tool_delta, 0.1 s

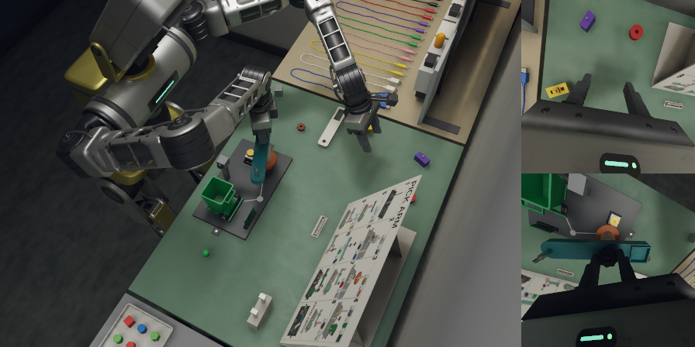R -72 1062 784, 0 100 1, -12 -1 99, 31. L 222 1107 786, 33 93 -18, -48 0 -88, 59. Base. Camera 1231, -6 85 53, 100 7 0

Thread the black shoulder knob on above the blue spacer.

R501500500500500554470 L500500500 B500500500
